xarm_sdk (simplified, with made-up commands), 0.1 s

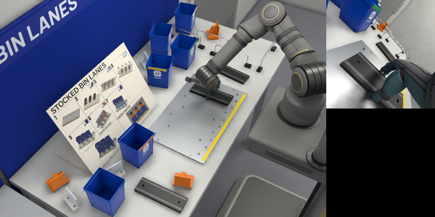R 421 -79 23, 0 0 -100, -1 -100 0, 52, tips 12 5 105, 17 70 105, 3 70 104. Base. Camera 5 989 1159, 35 -57 -74, -86 -52 -1
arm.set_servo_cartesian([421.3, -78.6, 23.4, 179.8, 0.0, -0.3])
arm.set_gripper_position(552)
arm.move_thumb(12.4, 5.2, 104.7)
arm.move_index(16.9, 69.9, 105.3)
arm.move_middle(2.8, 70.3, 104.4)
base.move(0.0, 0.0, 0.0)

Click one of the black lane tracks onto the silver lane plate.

arm.set_servo_cartesian([421.4, -78.4, 33.1, 179.7, -0.2, -0.3])
arm.set_gripper_position(397)
arm.move_thumb(13.2, 31.4, 101.7)
arm.move_index(16.9, 53.7, 103.4)
arm.move_middle(3.2, 62.1, 103.3)
